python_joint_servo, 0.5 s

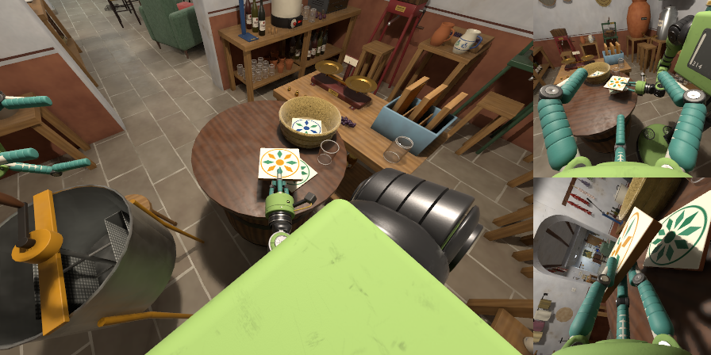R joints -22 31 -43 129 -80 -90 -62, 345 -279 105, 78 -63 -7, -57 -65 -50, 19. L joints 54 33 -23 90 -48 88 -26, 448 77 403, -29 -95 -10, -88 22 42, 102. Torso joints 831. Camera 106 -43 597, 44 -34 -83, -61 -79 0
right.servo_j([-0.379, 0.539, -0.750, 2.249, -1.401, -1.574, -1.083])
right.gripper.move(0.019)
left.servo_j([0.939, 0.578, -0.394, 1.568, -0.840, 1.529, -0.462])
left.gripper.move(0.102)
torso.move(0.831)

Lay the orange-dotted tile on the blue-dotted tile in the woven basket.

right.servo_j([-0.213, 0.597, -0.350, 2.368, -0.864, -1.677, -1.342])
right.gripper.move(0.000)
left.servo_j([0.939, 0.579, -0.393, 1.569, -0.839, 1.530, -0.462])
